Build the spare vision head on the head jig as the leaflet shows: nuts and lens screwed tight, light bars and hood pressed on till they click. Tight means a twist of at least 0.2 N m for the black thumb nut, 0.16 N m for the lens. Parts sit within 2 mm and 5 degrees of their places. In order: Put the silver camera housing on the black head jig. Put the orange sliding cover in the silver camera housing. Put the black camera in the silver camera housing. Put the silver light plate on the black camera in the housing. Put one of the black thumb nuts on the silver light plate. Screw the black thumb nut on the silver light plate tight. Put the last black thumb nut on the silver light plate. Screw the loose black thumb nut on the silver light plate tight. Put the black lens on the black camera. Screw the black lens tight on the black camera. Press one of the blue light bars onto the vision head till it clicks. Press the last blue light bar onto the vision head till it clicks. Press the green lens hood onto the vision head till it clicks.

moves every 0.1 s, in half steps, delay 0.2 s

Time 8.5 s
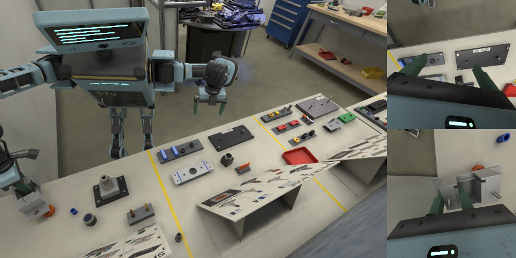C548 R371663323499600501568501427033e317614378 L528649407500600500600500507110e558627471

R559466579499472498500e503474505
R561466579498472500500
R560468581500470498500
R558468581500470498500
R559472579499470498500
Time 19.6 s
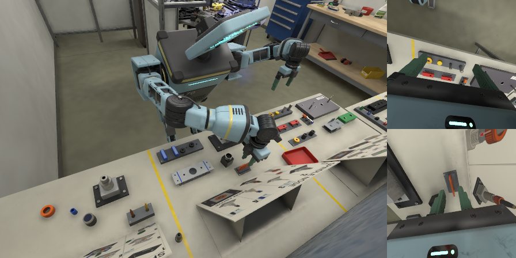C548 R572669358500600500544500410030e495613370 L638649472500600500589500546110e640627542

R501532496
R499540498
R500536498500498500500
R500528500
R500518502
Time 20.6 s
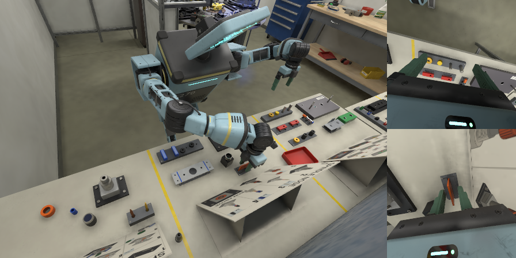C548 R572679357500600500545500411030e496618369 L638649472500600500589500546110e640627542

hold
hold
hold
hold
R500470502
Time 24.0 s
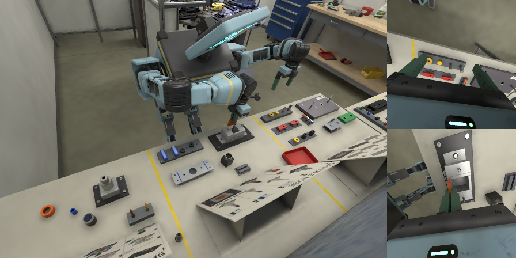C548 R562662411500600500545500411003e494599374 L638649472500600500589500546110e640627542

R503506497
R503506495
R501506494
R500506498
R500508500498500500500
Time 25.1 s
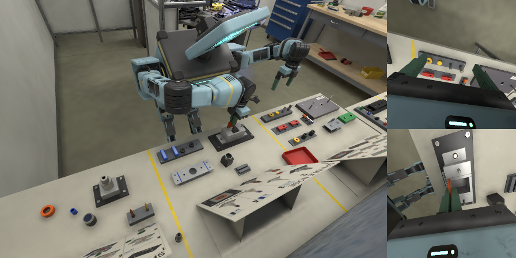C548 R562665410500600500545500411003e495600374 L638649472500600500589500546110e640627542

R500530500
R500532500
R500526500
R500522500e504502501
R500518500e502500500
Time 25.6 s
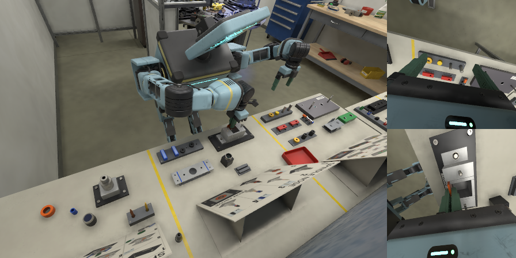C548 R562670410500600500545500411003e495603373 L638649472500600500589500546110e640627542

R500514500
R500514500
hold
hold
hold
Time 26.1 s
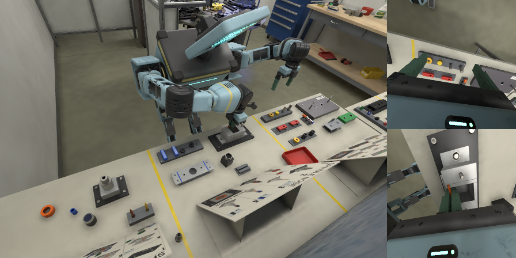C548 R562674410500600500545500411003e496604373 L638648472500600500589500546110e640626542

R500504500500500500514
R500502500500500500513
hold
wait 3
R500472500
R499444496500498500500
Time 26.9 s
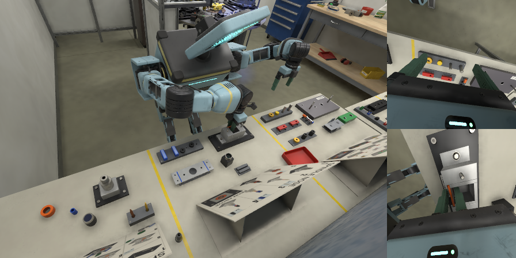C548 R562674410500600500545500411016e496604373 L638648472500600500589500546110e640627542

R497428481500490500500
R492428459500484500539
R487444435500480500500
R484464418500480502500
R482482409501480502500
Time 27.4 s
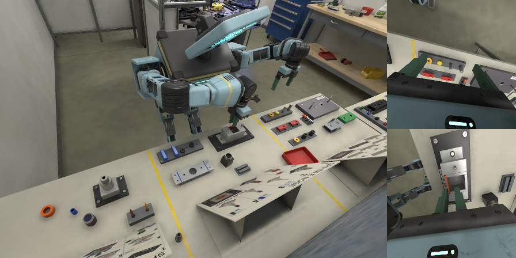C548 R562660406501600500551499414016e491599372 L638648472500600500589500546110e640626542

R481494404502480500500
R481504404500480500500
R482512407498482500500
R484526418500482500500e474516487
R486536431500484500500e480520489
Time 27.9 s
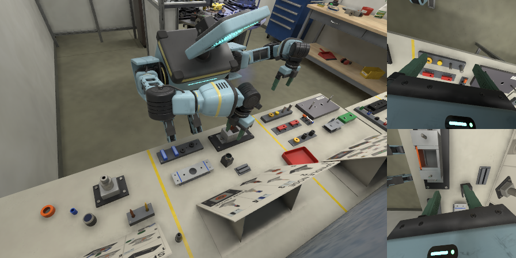C548 R557656382500600500566500425055e481602367 L638649472500600500589500546110e640627542

R490538456498488500500
R497536481498490500500
R500522494
R500508498
hold
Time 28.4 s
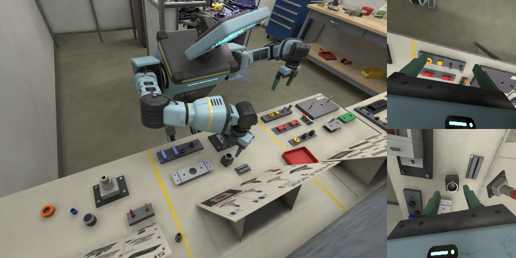C548 R554664366500600500576500435055e476608364 L638648472500600500589500546110e640627542

hold
R500500500
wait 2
R498522500
R497544497
R499546498
R500532498
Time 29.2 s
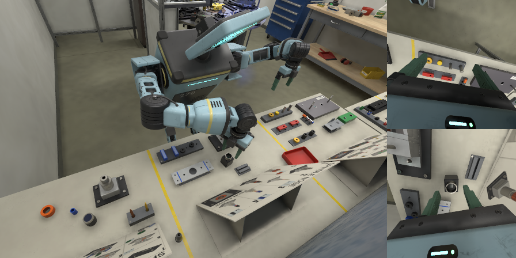C548 R554667366500600499576499435055e476609363 L638648472500600500589500546110e640627542

R500518500
hold
hold
R500500500500500500460
R500500500500500500460
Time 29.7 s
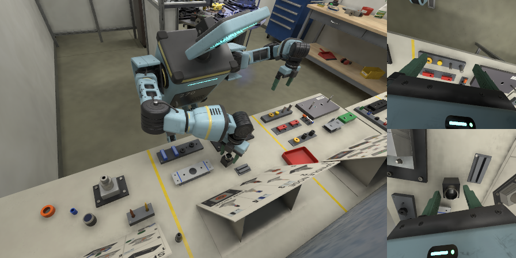C548 R554674366500600500576499435055e476613362 L638648472500600500589500546110e640627542

R500498500500500500460
R500500500500500500462
hold
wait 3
R501464502502502500500
R502426507502504500500
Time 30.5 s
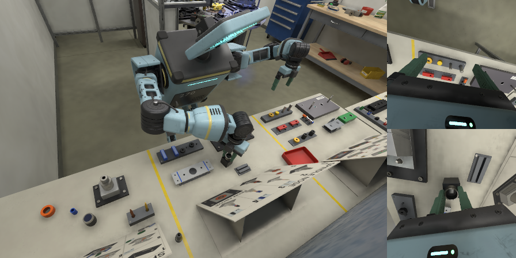C548 R554674366500600500576499435030e476613362 L638649472500600500589500546110e640627542

R506402516500506500500
R509400531498508500500
R516408551500510500500e519444523
R522424569500508500500
R526450585500508502500
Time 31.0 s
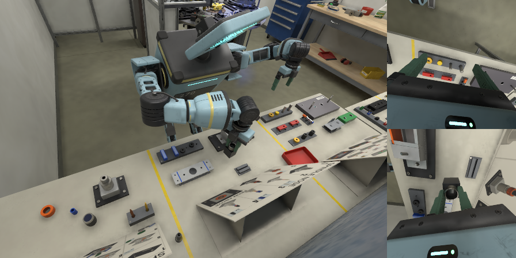C548 R555656369500600500573499432030e477604365 L638648472500600500589500546110e640627542

R531474598500508500500
R532494603500508500500
R531510598500508500500
R524532578500506500500
R515548549500506500500
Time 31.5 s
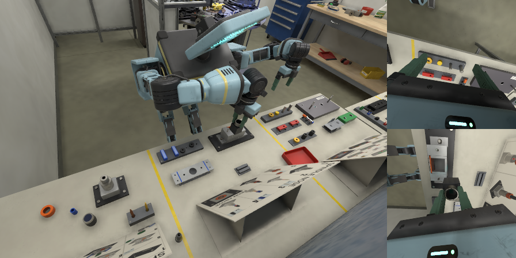C548 R562644393500600499567500426030e487595372 L638649472500600500589500546110e640627542

R506546524e514512501
R502532507e504508499
R500516500
hold
hold
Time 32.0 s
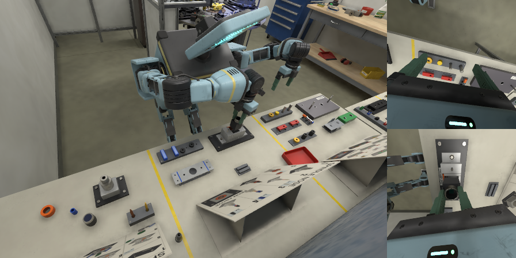C548 R565654405500600499564500423030e494597375 L638649472500600500589500546110e640627542

hold
hold
R501506496500502500500
R499510496500504498500
R499512498
R498512500
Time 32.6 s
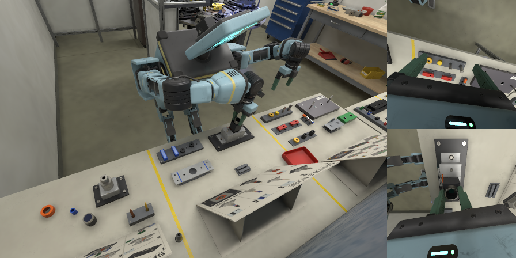C548 R566656405500600500563500423030e494597375 L638649472500600500589500546110e640627542

R500514500
R502512500
hold
R500502500
R500500500500500500500
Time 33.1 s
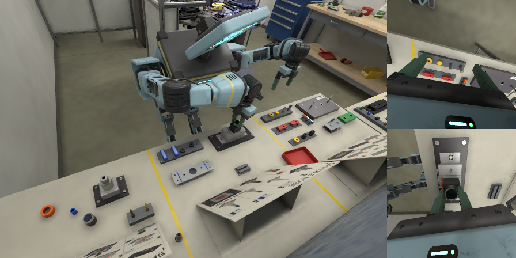C548 R565659404500600500563500422030e494599374 L638649472500600500589500546110e640627542

hold
R500502500
R500514500
R500528500
R500532500
R500528500
R500520498
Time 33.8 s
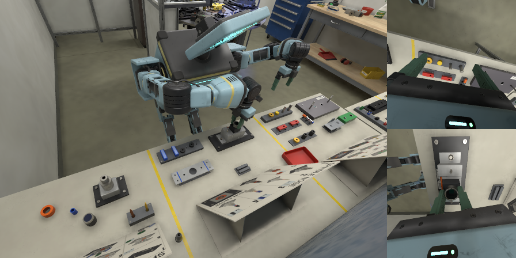C548 R565662404500600500563500422030e494601373 L638648472500600500589500546110e640627542

R500516498
R500514498
R500514498
hold
hold
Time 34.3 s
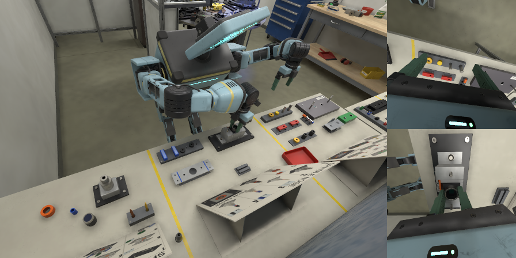C548 R565668404500600500563500422030e495604372 L638648472500600500589500546110e640627542

R500504498500500500514
R500502498500500500510
hold
hold
R500502500
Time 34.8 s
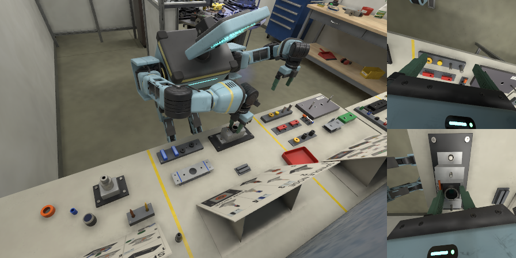C548 R565668404501600500563499422040e495604372 L638648472500600500589500546110e640627542

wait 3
R493474494500502500500
R484448484500504500500
R461450459500506500500e446470484
R436472435501506502540
R425492421501508502500
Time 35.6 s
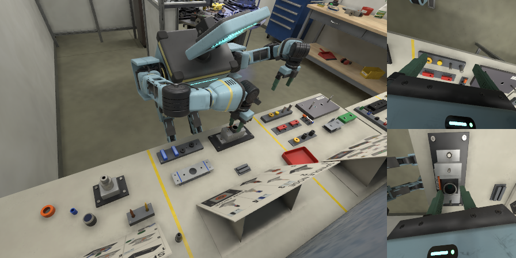C548 R564663403501600499562499421040e492601372 L638649472500600500589500546110e640627542

R423502419500508500500
R425506421500508500500
R425510421500508500500e414508483
R424512423500508502500
R427512422500510502500
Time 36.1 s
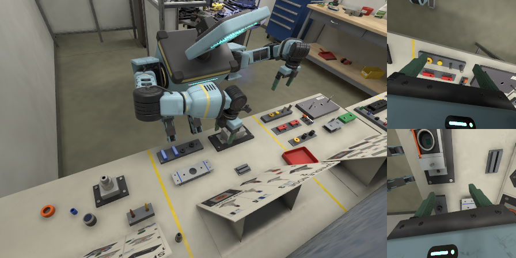C548 R545660383501600500556499417080e469601364 L638649472500600500589500546110e640627542

R427516422500510500500
R427520422500508500500
R429524429500508502500
R437530437500508502500e448518503
R458536454
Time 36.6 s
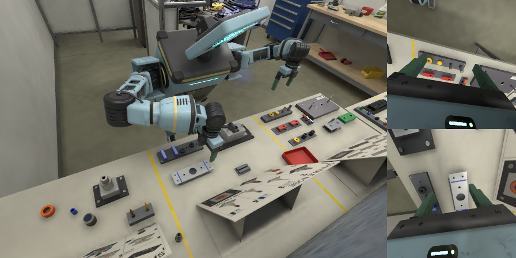C548 R525664361501600500549500413080e447607362 L638649472500600500589500546110e640627542

R478532474500504500500
R490522489
hold
hold
R500500500
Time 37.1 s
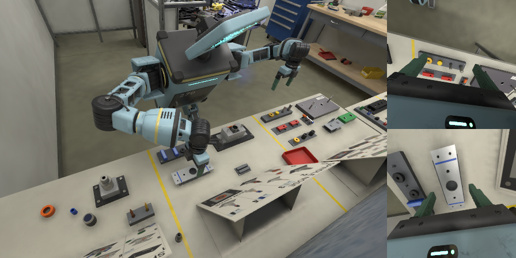C548 R515672351500600500545500411080e438611362 L638649472500600500589500546110e640627542

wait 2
R498516501
R498532501
R498540500
R499536498
R498528500
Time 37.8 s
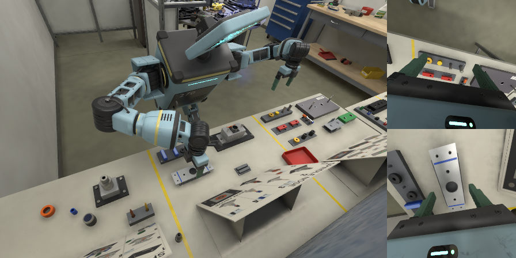C548 R514675351500600500545500411080e438613362 L638649472500600500589500546110e640627542

R500518500
hold
hold
R500500500500500500460
R500500500500500500460
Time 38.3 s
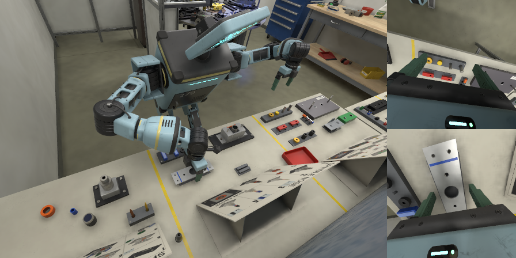C548 R514682350500600500545500411080e438616361 L638648472500600500589500546110e640627542

R500500500500500500460
R500500500500500500460
R500500500500500500490
R500500500500500500490
R500500500500500500490
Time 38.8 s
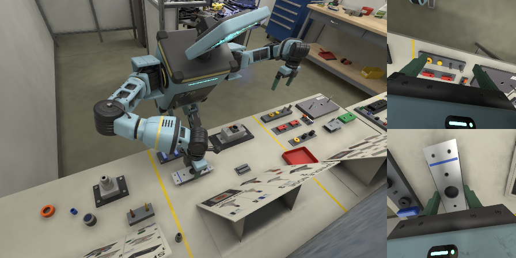C548 R514682350500600500545500411055e438616361 L638649472500600500589500546110e640627542

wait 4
R509472506
R521444516e518466502
R546434532
R568444548
R581454555
R584462558
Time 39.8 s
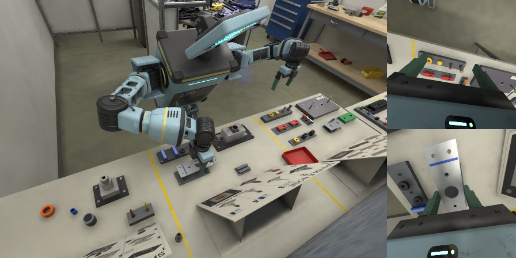C548 R521671356500600500545500411055e442611361 L638648472500600500589500546110e640627542

R586466559e587476507
R586470561e585474513
R586472561e588478518
R586472559e587478524
R588476559
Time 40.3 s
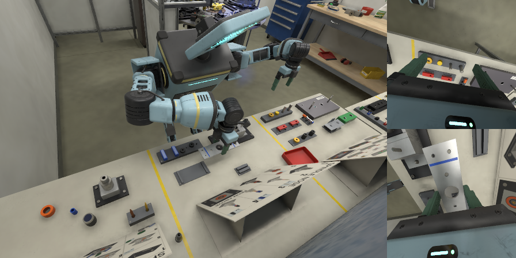C548 R544662372499600500545500411055e465604363 L638649472500600500589500546110e640627542

R588480561
R582490558
R572500551
R549514535
R525522516
